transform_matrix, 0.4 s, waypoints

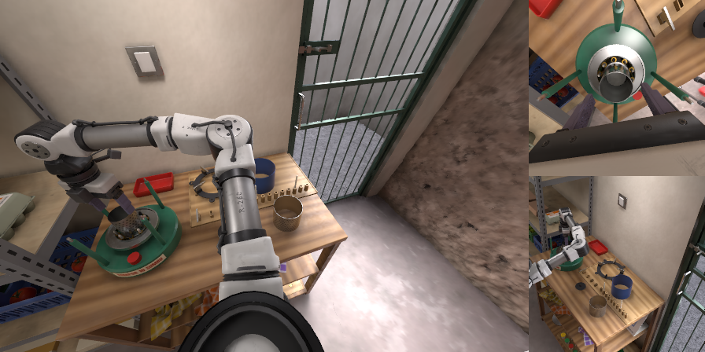R 626 361 204, 0 -1 -100, -28 -96 0, 82. Base. Camera 252 -14 616, 72 -12 -68, -16 -99 0
matrix: 0.961 -0.276 0.004 0.626 -0.276 -0.961 -0.005 0.361 0.006 0.004 -1.000 0.204; gripper: 0.082
base: 0.000 0.000 0.000

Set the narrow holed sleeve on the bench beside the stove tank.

matrix: 0.961 -0.275 0.004 0.627 -0.275 -0.961 -0.005 0.361 0.005 0.004 -1.000 0.165
